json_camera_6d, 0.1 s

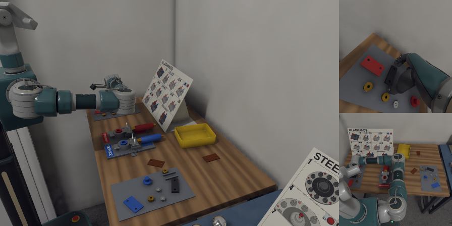R -350 -39 1433, 1 89 46, -35 -43 83, 76, tips 15 1 125, 23 92 125, 6 92 125, -10 41 66, -21 39 60. Base. Camera 1530, -1 -89 -46
{"arm": {"position": [-0.350, -0.039, 1.433], "rotation": [-0.938, 0.172, -0.302, -0.348, -0.428, 0.834], "gripper": 0.076, "thumb": [0.015, 0.001, 0.125], "index": [0.023, 0.092, 0.125], "middle": [0.006, 0.092, 0.125], "ring": [-0.010, 0.041, 0.066], "little": [-0.021, 0.039, 0.060]}, "base": [0.000, 0.000, 0.000]}

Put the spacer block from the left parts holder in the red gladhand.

{"arm": {"position": [-0.350, -0.030, 1.439], "rotation": [-0.938, 0.173, -0.302, -0.347, -0.428, 0.834], "gripper": 0.069, "thumb": [0.016, 0.007, 0.126], "index": [0.023, 0.087, 0.126], "middle": [0.006, 0.089, 0.125], "ring": [-0.010, 0.041, 0.063], "little": [-0.021, 0.039, 0.058]}, "base": [0.000, 0.000, 0.000]}
